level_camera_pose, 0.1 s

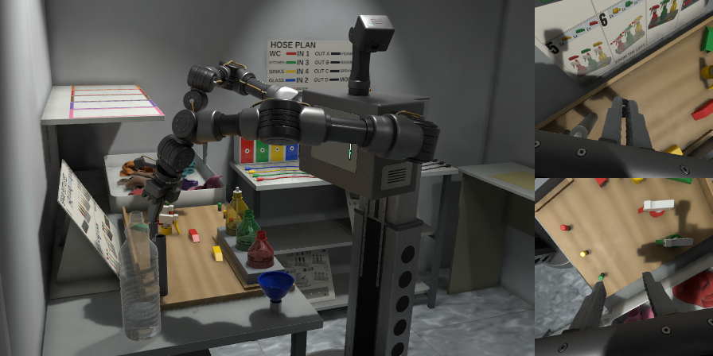R -241 474 1790, 0 99 -11, -100 0 2, 50. L -301 516 1342, -36 92 18, 43 -1 90, 8. Base. Camera 695, 1 29 96, 100 -2 0
R440618698500599489400500502050 L425629585464592518543499590008 B500500500

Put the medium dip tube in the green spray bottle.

R440618697 L425627585464591518543500590006
